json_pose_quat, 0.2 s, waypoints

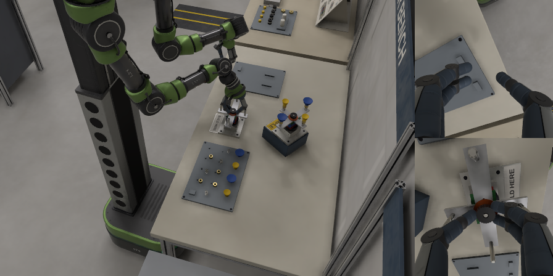R 390 177 112, 0 0 -100, -100 0 0, 21, tips 0 -19 145, 12 19 146, -12 20 146. L 246 488 120, 0 0 -100, -89 46 0, 36, tips 0 27 145, 12 -26 147, -12 -26 146. Base. Camera 709 -1020 1374, -22 61 -76, 94 35 1
{"right": {"position": [0.390, 0.177, 0.112], "rotation": [0.000, 0.708, -0.706, -0.003], "gripper": 0.021, "thumb": [0.000, -0.019, 0.145], "index": [0.012, 0.019, 0.146], "middle": [-0.012, 0.020, 0.146]}, "left": {"position": [0.246, 0.488, 0.120], "rotation": [0.000, 0.518, -0.856, -0.002], "gripper": 0.036, "thumb": [0.000, 0.027, 0.145], "index": [0.012, -0.026, 0.147], "middle": [-0.012, -0.026, 0.146]}, "base": [0.000, 0.000, 0.000]}

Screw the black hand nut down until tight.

{"right": {"position": [0.391, 0.178, 0.115], "rotation": [-0.001, 0.707, -0.707, -0.002], "gripper": 0.025, "thumb": [0.000, -0.020, 0.144], "index": [0.012, 0.022, 0.146], "middle": [-0.012, 0.022, 0.146]}, "left": {"position": [0.246, 0.489, 0.120]}}
